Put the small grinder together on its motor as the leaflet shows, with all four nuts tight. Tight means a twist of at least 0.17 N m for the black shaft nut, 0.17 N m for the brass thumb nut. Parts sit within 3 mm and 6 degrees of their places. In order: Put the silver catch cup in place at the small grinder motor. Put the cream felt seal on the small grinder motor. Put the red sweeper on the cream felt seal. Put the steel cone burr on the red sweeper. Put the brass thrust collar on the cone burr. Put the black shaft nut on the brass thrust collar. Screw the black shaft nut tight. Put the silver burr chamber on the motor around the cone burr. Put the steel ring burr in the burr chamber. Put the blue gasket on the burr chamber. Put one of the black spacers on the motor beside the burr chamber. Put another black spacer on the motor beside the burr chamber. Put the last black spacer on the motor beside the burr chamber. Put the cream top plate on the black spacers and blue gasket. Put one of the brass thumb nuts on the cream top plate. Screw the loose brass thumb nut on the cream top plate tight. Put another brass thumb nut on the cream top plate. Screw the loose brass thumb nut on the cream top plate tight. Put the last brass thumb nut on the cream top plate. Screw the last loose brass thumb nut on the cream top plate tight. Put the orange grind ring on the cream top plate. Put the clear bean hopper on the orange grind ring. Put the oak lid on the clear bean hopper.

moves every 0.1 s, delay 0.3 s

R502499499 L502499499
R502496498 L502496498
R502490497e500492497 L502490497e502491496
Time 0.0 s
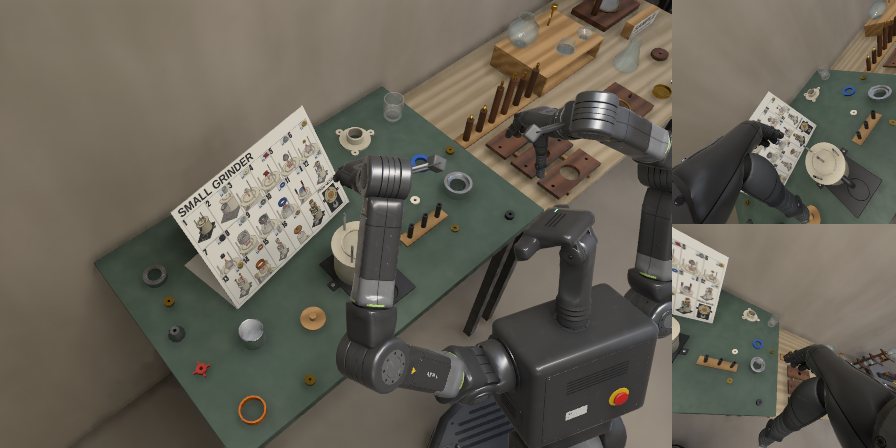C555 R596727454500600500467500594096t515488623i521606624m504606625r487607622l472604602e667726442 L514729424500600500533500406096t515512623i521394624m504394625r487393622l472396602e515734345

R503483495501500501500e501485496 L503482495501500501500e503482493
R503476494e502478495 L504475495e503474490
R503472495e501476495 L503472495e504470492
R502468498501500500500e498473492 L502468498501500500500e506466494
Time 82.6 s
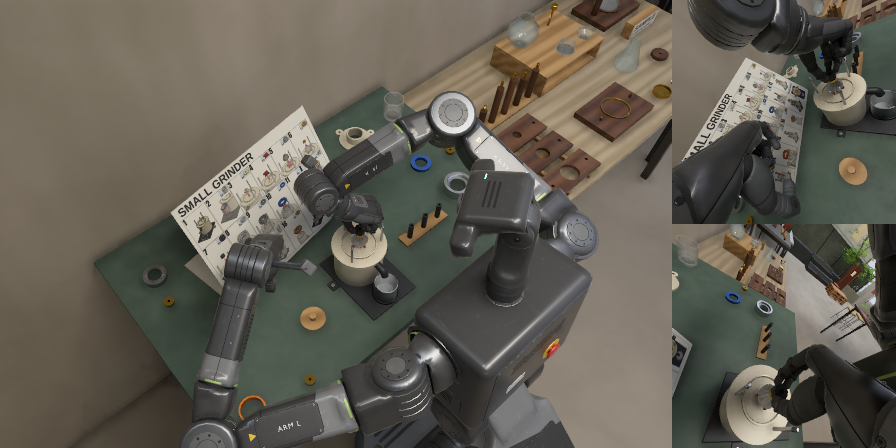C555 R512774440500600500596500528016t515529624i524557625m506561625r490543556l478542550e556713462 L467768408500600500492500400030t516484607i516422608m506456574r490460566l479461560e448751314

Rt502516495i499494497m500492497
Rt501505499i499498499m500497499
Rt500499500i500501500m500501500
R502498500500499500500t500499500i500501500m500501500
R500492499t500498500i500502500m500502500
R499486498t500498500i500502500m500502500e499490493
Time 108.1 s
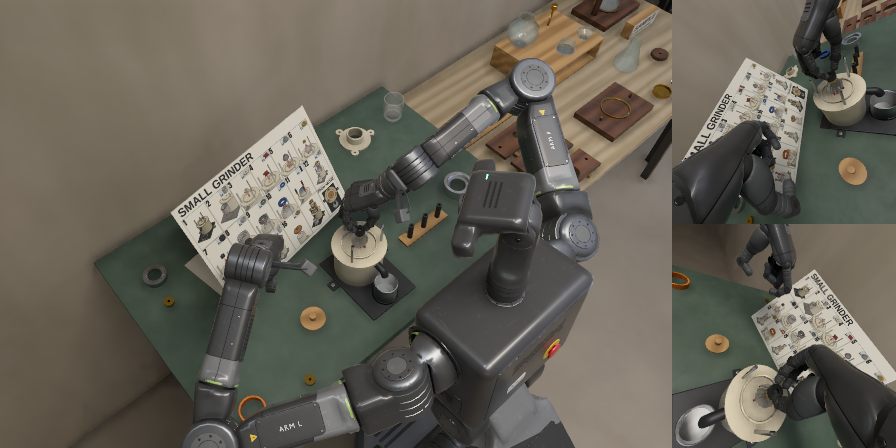C555 R512772439500600501400500504013t515533625i524560626m506561626r490540566l479539560e600713485 L467768408500600500492500400030t516484607i516422608m506456574r490460566l479461560e448751314

hold
R501499500500503500500
R501502501500516500500
R502505501500531499500e490490495
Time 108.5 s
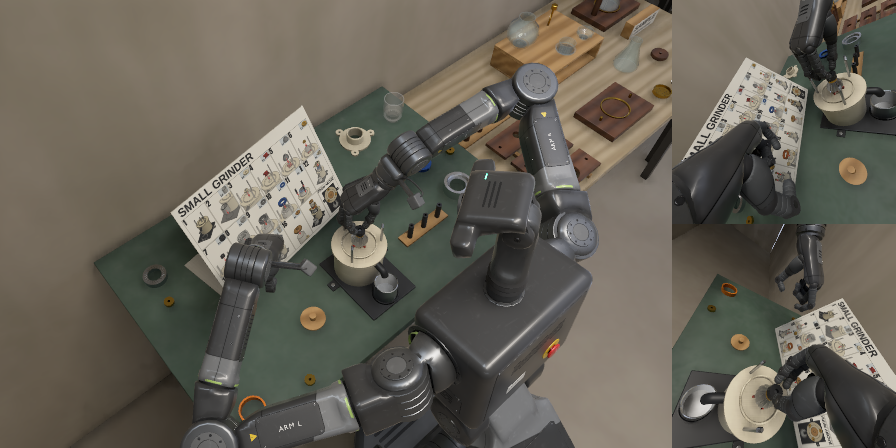C555 R512772439500600500404500474013t515533625i524560626m506561626r490540566l479539560e602717487 L467768408500600500492500400030t516484607i516422608m506456574r490460566l479461560e448751314

R502506500500542500500e483485492
R501504499500549500500
R501503500500555500500t502500500
R501503500500560500500
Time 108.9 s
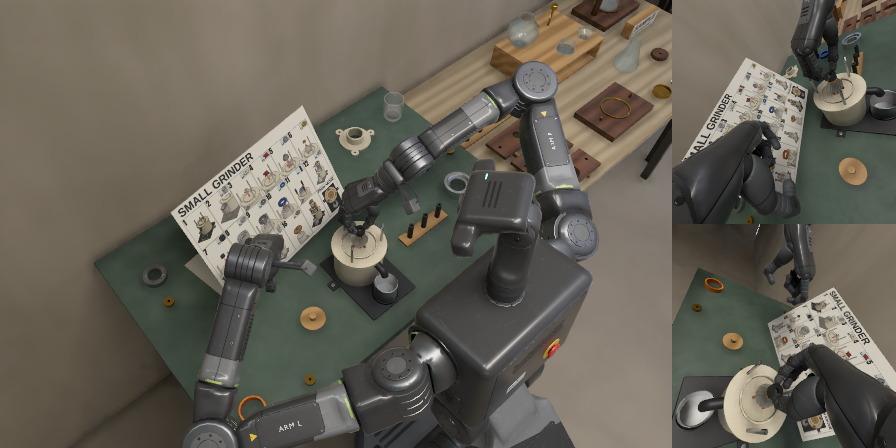C555 R512773440500600500400500493013t515533625i524560626m506561626r490540566l479539560e601715486 L467768408500600500492500400030t516484607i516422608m506456574r490460566l479461560e448751314

R501503500500564500500e445477467
R502503500501566499500t504500501
R502503500501567499500
R502503500501567499500t505500501e452497465
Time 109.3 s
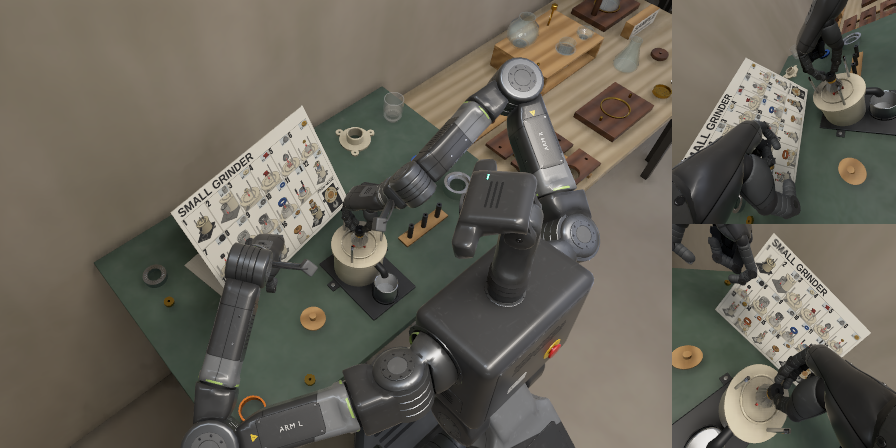C555 R512774440500600499419501559012t513533624i524560626m506561626r490540566l479539560e588707480 L467768408500600500492500400030t516484607i516422608m506456574r490460566l479461560e448751314

R502503500500567499500t505500500e460496465
R502503500500566499500t506500500
R501503500500565499500e471526491
R501500500500531499500e485517498
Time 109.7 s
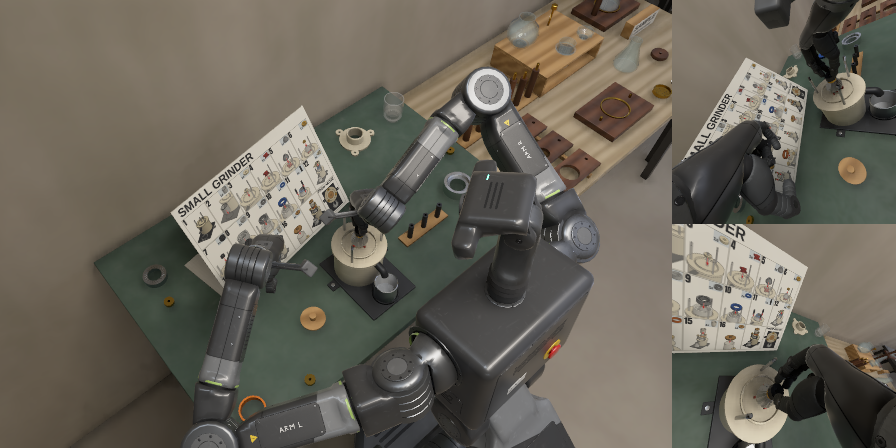C555 R512773440499600499495501600012t513533625i524560626m506561626r490540566l479539560e568702467 L467768407500600500492500400030t516484607i516422608m506456574r490460566l479461560e448751314

R501496501500484499500e506482492
R501495502500448499500e523464494
R502496500500436500500e531476509
R502498499500433500500t498500500e535498527
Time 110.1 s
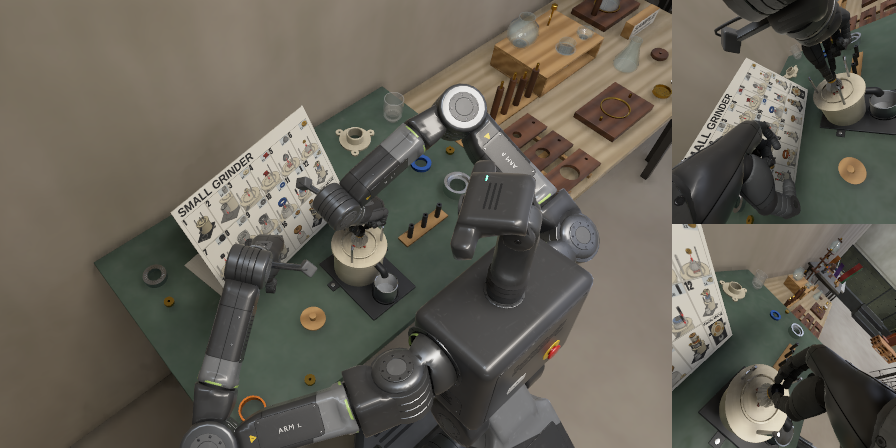C555 R512773440499600500565501576012t515534624i524560626m506561626r490540566l479539560e559707461 L467768407500600500492500400030t516484607i516422608m506456574r490460566l479461560e448751314

R501498500500434500500t497500500
R500499500500433500500t497500500
R500499499500434501500
R501499498500437501500
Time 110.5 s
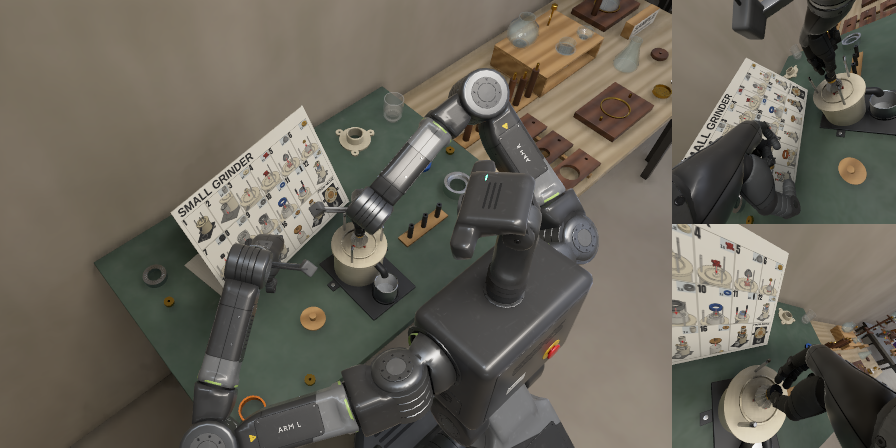C555 R512772440500600499505501600012t519533624i524560626m506561626r490540566l479539560e570697464 L467768407500600500492500400030t516484607i516422608m506456574r490460566l479461560e448751314

R502499499500442501500e547525529
R501499500499445501500
R500499500499450501500
R500499500499454501500
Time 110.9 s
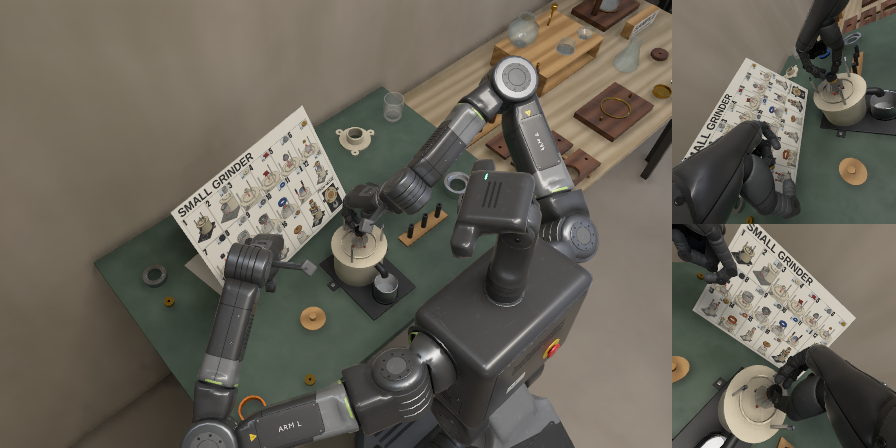C555 R512772440501600500419501558012t515533624i524560626m506561626r490540566l479539560e588705478 L467768408500600500492500400030t516484607i516422608m506456574r490460566l479461560e448751314

R500499500499469501500
R501502501499499500500e501498499
R501505500499527500500e491478490
R501505500500543500500
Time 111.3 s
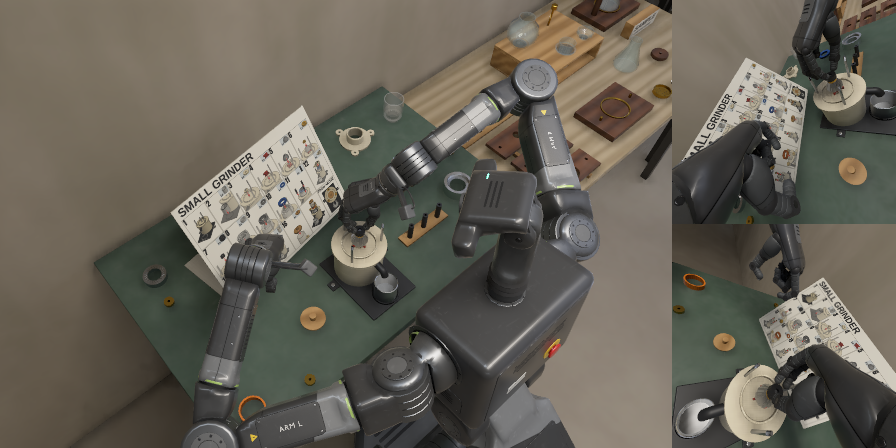C555 R512772439500600501400500493012t515533624i524560626m506561626r490540566l479539560e601714486 L467768408500600500492500400030t516484607i516422608m506456574r490460566l479461560e448751314

R501503500500550500500
R501503500500554500500
R501503501500560500500e451476471
R501503501500564500500
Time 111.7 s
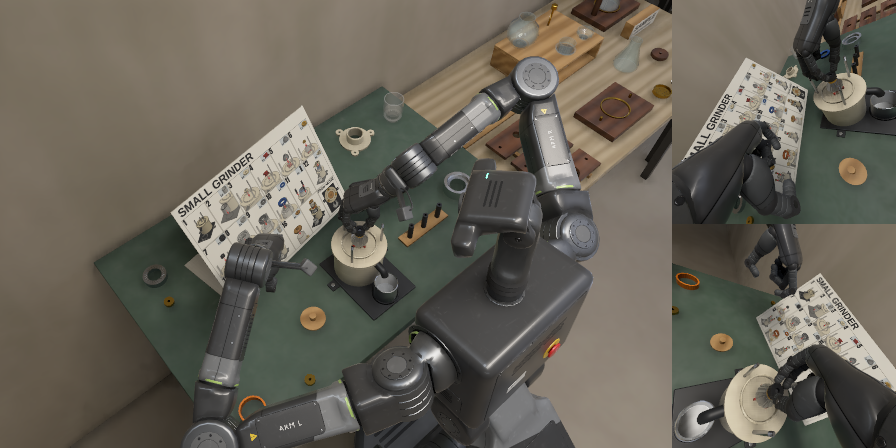C555 R512773440500600500401500512012t514534624i524560626m506561626r490540566l479539560e599709483 L467768408500600500492500400030t516484607i516422608m506456574r490460566l479461560e448751314

R502503501500566499500t503499501
R502503500500567499500e448492462
R502503500501567499500t504499501
R502503500501568499500t505499500
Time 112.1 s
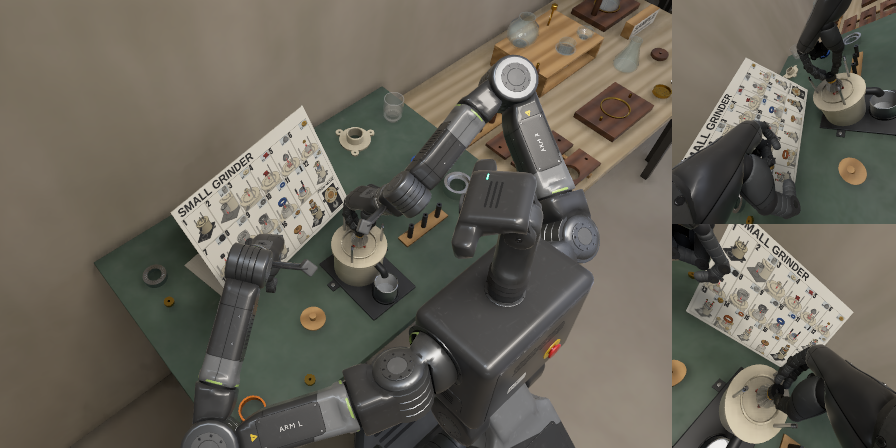C555 R512774440499600499437500578012t513533624i524560626m506561626r490540566l479539560e582701474 L467768407500600500492500400030t516484607i516422608m506456574r490460566l479461560e448751314

R502503500500568499500e464520483
R501502500500561499500t505499500e471539501
R501499501500522499500t505499501e488518502
R501495501500476499500e510481495
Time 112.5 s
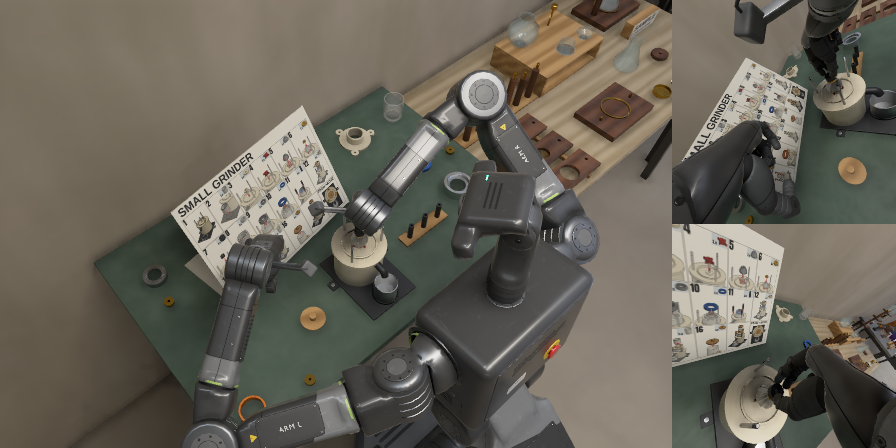C555 R512774440499600500521501598012t513533624i524560626m506561626r490540566l479539560e565699461 L467768407500600500492500400030t516484607i516422608m506456574r490460566l479461560e448751314

R502494501500444500500e525467499
R502496499500435500500t502500500e531481513
R501498499500434500500t498501500e535500529
R500499500500434500500
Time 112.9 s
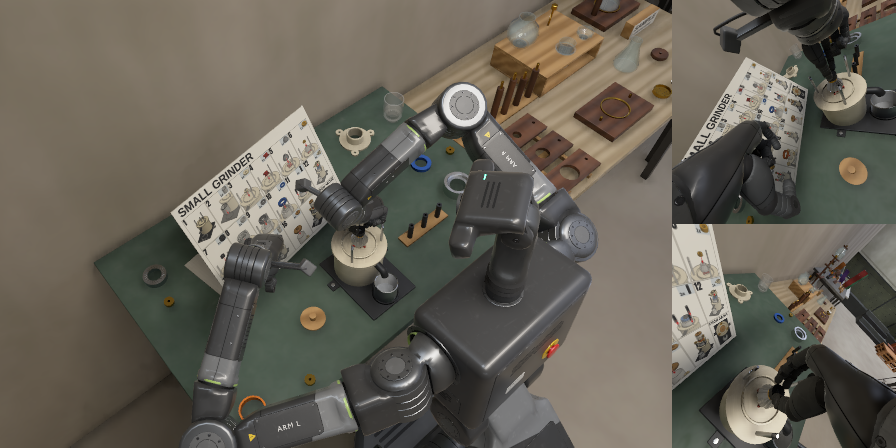C555 R512773440499600500552501585013t517532625i524560626m506561626r490540566l479539560e561703460 L466768408500600500492500400030t516484607i516422608m506456574r490460566l479461560e448751315

R500499500500434500500t497501500
R501499499500434501500
R502499499500437501500
R502499499500440501500e549527529
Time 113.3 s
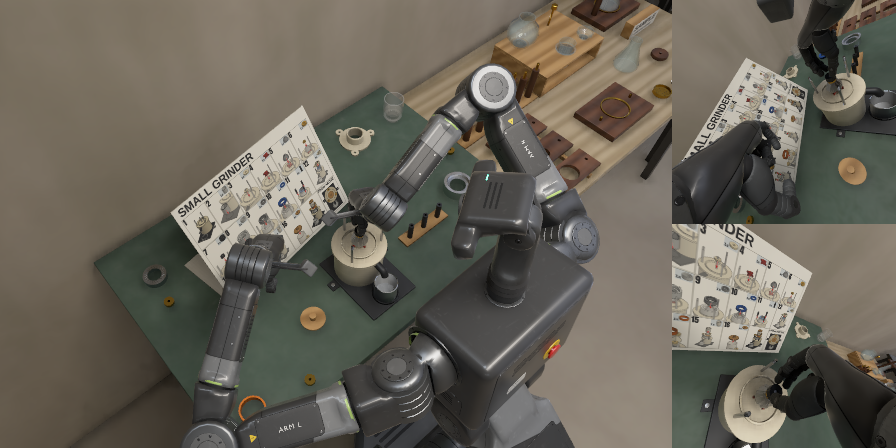C555 R512772440500600499467501594013t517533625i524560626m506561626r490540566l479539560e574700469 L467768407500600500492500400030t516484607i516422608m506456574r490460566l479461560e448751314

R501499500499446501500
R500499500499451501500
R500499500499455500500
R500500501499477501500
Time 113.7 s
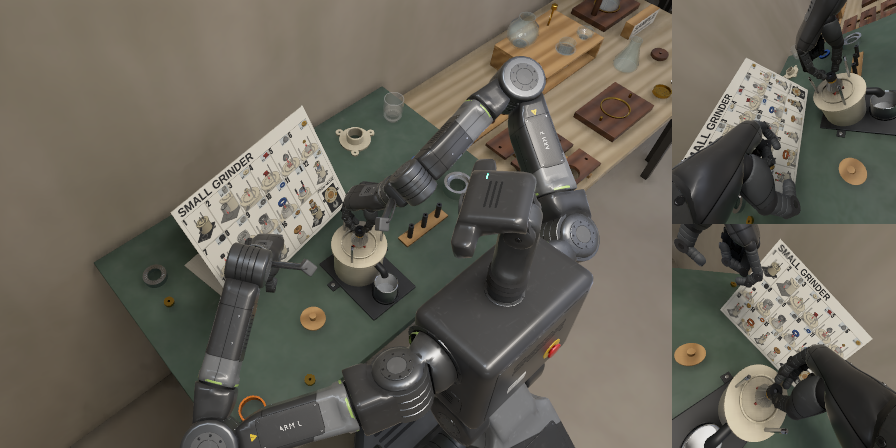C555 R512772440501600500411501546012t515533625i524560626m506561626r490540566l479539560e593709482 L467768408500600500492500400030t516484607i516422608m506456574r490460566l479461560e448751314

R500503501499508501500e499492497
R501506500499533500500
R502505499500545500500e478472485
R502504500500552500500t501500500e466475481
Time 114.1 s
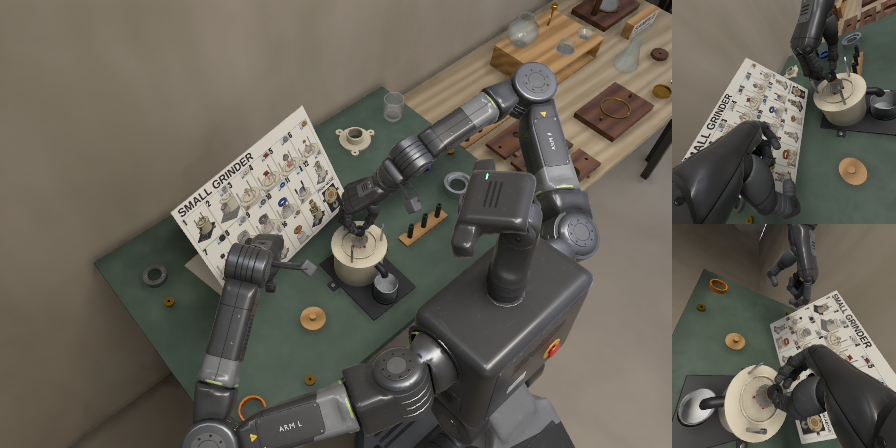C555 R512772439500600501401501483012t515533625i524560626m506561626r490540566l479539560e601717487 L467768408500600500492500400030t516484607i516422608m506456574r490460566l479461560e448751314

R501503501500556500500t503499500e457475476
R501503501500561499500t503498500
R501503501500565499500
R501503500501567499500t504498500e445487463
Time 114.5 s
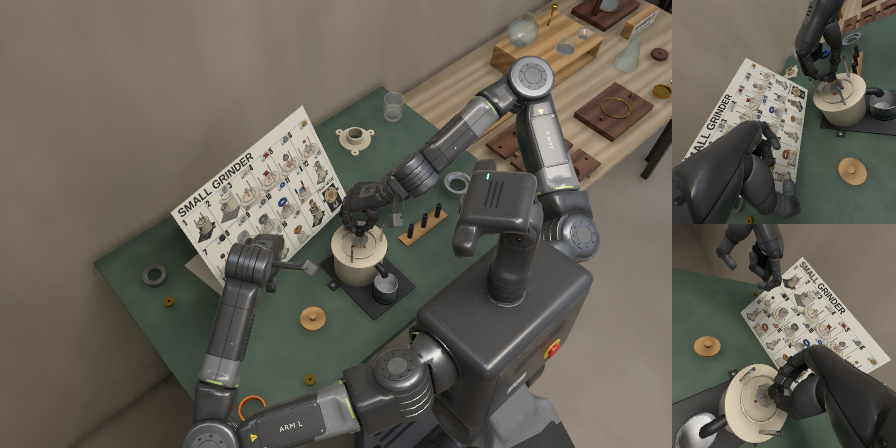C555 R512774440500600500406500534011t513535624i524560626m506561626r490540566l479539560e595707482 L467768407500600500492500400030t516484607i516422608m506456574r490460566l479461560e448751314

R501503500501568500500
R502503500501567499500t505499501
R502502500500567499500e463506473
R502502500500567499500t505499501e468524488
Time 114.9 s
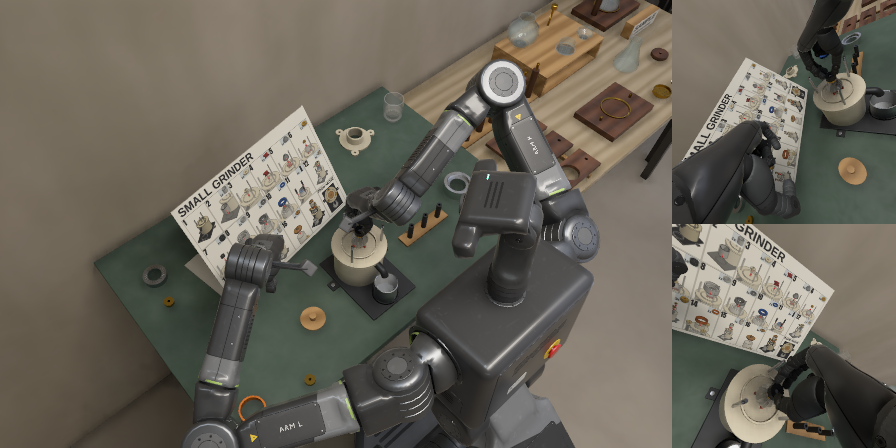C555 R512774440500600499462501592012t513533624i524560626m506561626r490540566l479539560e575700470 L467768407500600500492500400030t516484607i516422608m506456574r490460566l479461560e448751314

R502501500501553499500t505499501e476531499
R501498500500507499500e495501496
R501495501500464500500t505499501e516465488
R501495501500439500500e528462496
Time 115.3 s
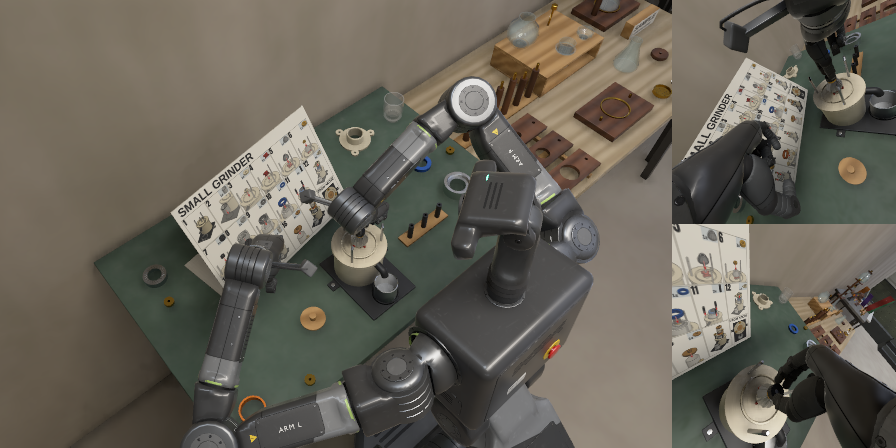C555 R512774440499600499549501587013t514533624i524560626m506561626r490540566l479539560e561703461 L467768407500600500492500400030t516484607i516422608m506456574r490460566l479461560e448751314

R502497499501435499500t499500500e532485516
R501498499500434500500t496501500
R500499500500434500500
R500499500500434501500
